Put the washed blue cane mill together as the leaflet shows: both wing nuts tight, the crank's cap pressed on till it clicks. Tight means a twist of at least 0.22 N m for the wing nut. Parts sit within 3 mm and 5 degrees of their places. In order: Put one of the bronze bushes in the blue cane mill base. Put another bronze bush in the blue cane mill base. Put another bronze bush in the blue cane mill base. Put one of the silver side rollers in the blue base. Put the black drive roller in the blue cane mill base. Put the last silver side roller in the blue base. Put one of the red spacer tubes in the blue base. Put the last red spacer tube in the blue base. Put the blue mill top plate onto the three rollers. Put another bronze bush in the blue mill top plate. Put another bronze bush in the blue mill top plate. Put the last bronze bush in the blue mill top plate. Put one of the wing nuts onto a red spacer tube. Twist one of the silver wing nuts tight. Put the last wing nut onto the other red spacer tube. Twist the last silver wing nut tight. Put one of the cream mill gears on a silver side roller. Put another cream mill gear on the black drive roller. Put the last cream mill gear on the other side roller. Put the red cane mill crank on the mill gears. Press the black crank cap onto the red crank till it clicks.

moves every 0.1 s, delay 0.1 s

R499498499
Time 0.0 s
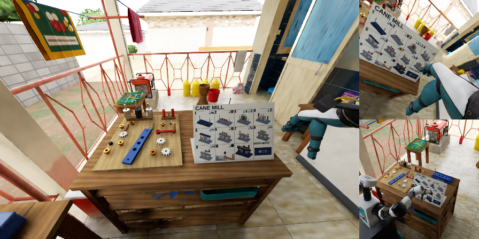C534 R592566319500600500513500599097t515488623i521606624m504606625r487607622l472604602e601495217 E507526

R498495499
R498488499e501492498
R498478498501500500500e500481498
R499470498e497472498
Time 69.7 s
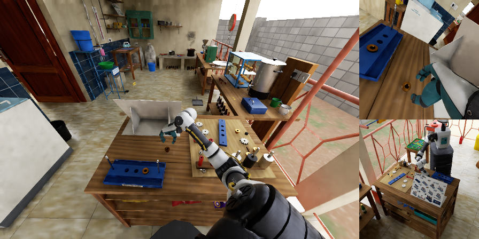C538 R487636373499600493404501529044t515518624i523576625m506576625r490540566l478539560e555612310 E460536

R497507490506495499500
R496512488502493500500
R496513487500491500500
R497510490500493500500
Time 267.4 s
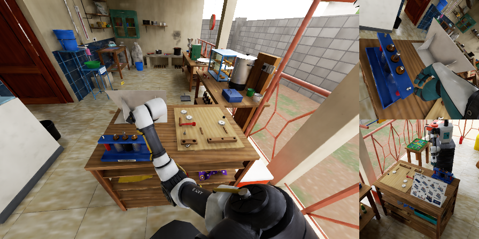C538 R462611369500600501442499581007t515536624i523558625m507558625r490540566l479539560e500617299 E460536

R552519505500515499500
R552520505500515499500
R552520505500515500500
R552520505500515500500
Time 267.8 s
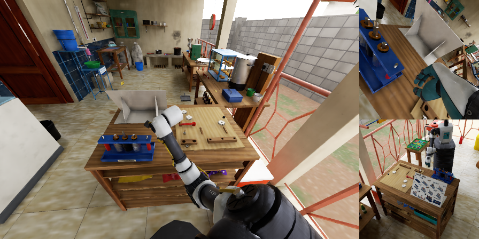C538 R483620371500600501459500591007t515536624i523558625m507558625r490540566l479539560e523623300 E460536

R552519505500514500500
R551520505500514500500
R551520505500514500500
R549520505500515500500
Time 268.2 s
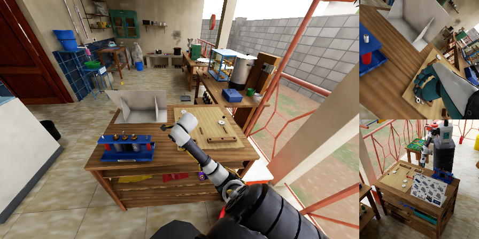C538 R503628374500600500478500598007t515536624i523557625m507558625r490540566l479539560e554621299 E460536

R543517504500513500500
R534513503500510500500
R521508502500506500500
R509503501500503500500
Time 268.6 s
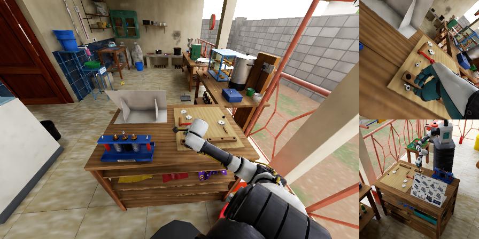C538 R519635375500600500494500600007t515536624i523557625m507558625r490540566l479539560e580605299 E460536

hold
hold
hold
hold
hold
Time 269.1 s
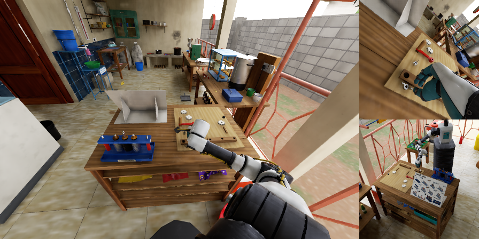C538 R521636376500600500496500600007t515536624i523557625m507558625r490540566l479539560e584601299 E460536

R498499500
hold
hold
hold
R500505499
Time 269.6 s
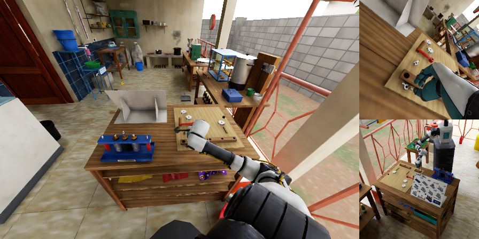C538 R520636376500600500496500600007t515536624i523557625m507558625r490540566l479539560e583603299 E460536

R500512498
R500515498
R499513498
R499510499
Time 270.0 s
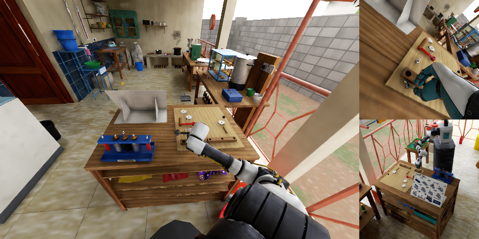C538 R521641376500600500496500600007t515536624i523557625m507558625r490540566l479539560e581606297 E460536

R499508499
R499506499
R499505499
R499503499
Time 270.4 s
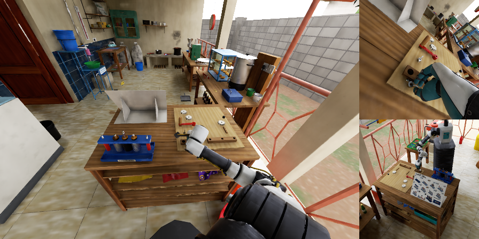C538 R521644375500600500495500600007t515536624i523557625m507558625r490540566l479539560e579609294 E460536

hold
hold
Rt500505500i500496500m500495500
hold
Ri500495500m500495500
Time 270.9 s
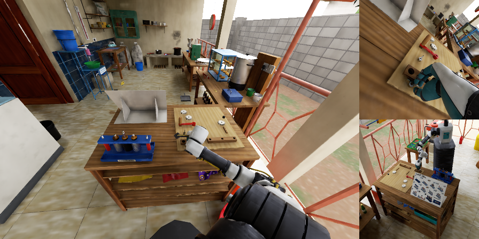C538 R521645375500600500496500600006t515537624i524557625m507557625r490540566l479539560e578610294 E460536

Rt500501500i500499500m500499500
Rt501506498i499498499m499498499r500500499l500500499
Rt501512496i499496498m499495497r500500497l500500497
Rt502515494i499494497m499493496
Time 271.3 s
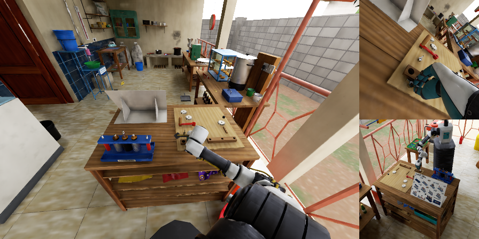C538 R521645375500600500496500600001t515539625i524555626m507555626r490540566l479539560e578610294 E460536

Rr500500497l501500497
Rt501513495i498493498m500493497r500500497l501501497
Rt500508498i499495499m500495498
Rr500500497l500500498
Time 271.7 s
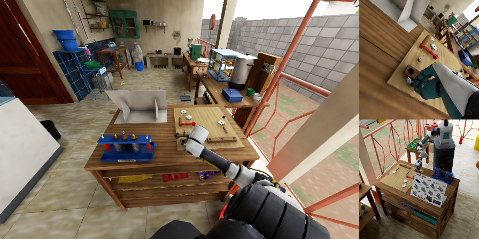C538 R521645375500600500495500600000t515541624i524554625m506554625r490540562l479539556e579610294 E460536

Rr500500497l500500498
R499495499t501509496i499496498l500500498
R498488498
R494485499r499501498l500501498
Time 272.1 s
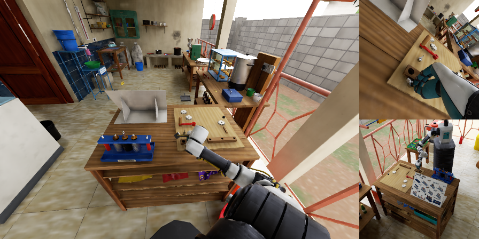C538 R521645375500600500496500600000t515541624i524553625m506554625r490540558l479540553e579610294 E460536

R486487500
R475492502
R464497503t499508498m500495498r500502499l500501499
R456500504
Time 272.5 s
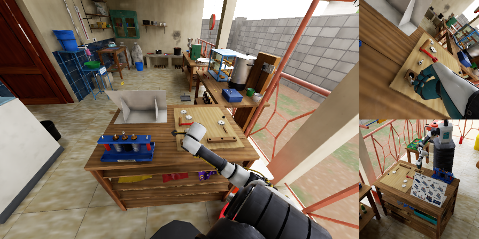C538 R516640376500600500496500600000t516541623i524552625m506553625r490541557l478541551e571615295 E460536

R452500504t499509497
R457501503
R466505502
R479510501
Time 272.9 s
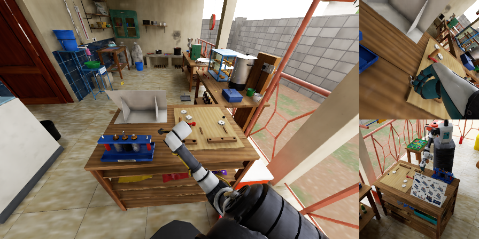C538 R499641378500600500495500600000t516541624i524553625m507553625r490543556l478542551e541627293 E460536

R489515500
R496513499
R499507498
R499500499
